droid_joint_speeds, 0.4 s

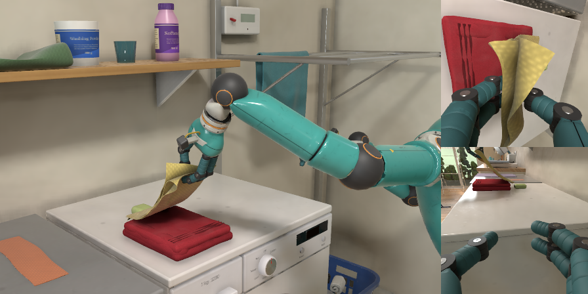R joints 64 15 -21 116 60 -60 68, 473 150 921, 20 96 -17, 98 -19 8, 39, tips 0 -28 145, 12 28 146, -12 28 147. L joints -17 93 81 59 -85 93 -29, 401 734 1023, 56 -1 -83, 83 2 56, 0, tips 0 10 147, 12 -7 148, -12 -8 148. Torso joints 333. Camera -362 1394 1317, 69 -69 -23, -71 -71 0

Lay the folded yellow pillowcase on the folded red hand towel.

[0.00, 0.00, 0.00, 0.00, 0.00, 0.00, 0.00, 0.69, 0.000, 0.000, 0.000, 0.000, 0.000, 0.000, 0.000, 0.000, 0.000, 0.03, -0.33, 0.02, 0.34, -0.02, -0.08, 0.02, 1.00, 0.000, 0.000, 0.000, 0.000, 0.000, 0.000, 0.000, 0.000, 0.000, 0.000]
